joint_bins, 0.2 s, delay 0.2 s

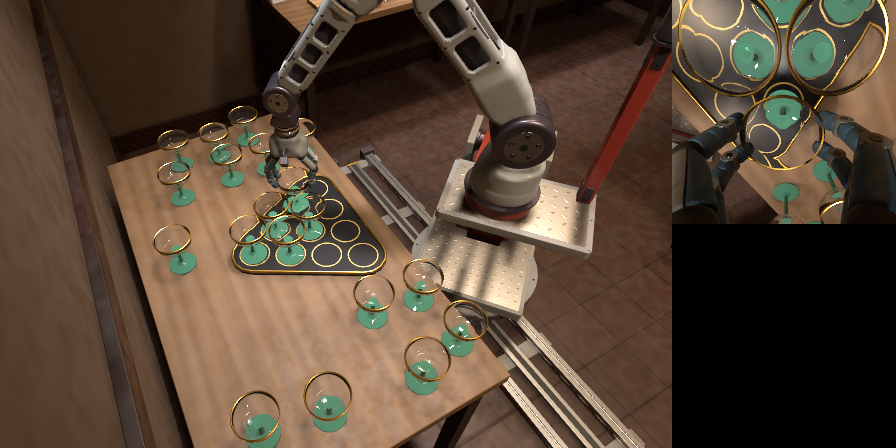R joints 76 34 112 0 35 -8, 414 -500 112, 0 0 -100, 37 -93 0, 74, tips 19 -48 147, 18 42 147, -18 41 147, -18 -43 147. Torso joints 380. Base. Camera 1179 -32 927, -61 -28 -75, -39 92 -2

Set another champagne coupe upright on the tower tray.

127 130 128 128 126 129 119 128 128 128 128 128 128 128 128 128 128 128 128 128 128 128 128
